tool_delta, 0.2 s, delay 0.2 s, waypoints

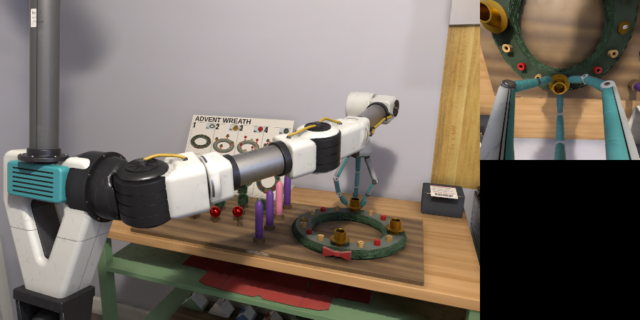R 346 450 1213, 0 100 0, -64 0 77, 42, tips 0 -27 199, 23 13 199, -24 14 199. Base. Camera 1371, 0 25 97, 100 1 0

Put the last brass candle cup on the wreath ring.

R500500499500500500501t500499501i501501501m500500500 B500500500
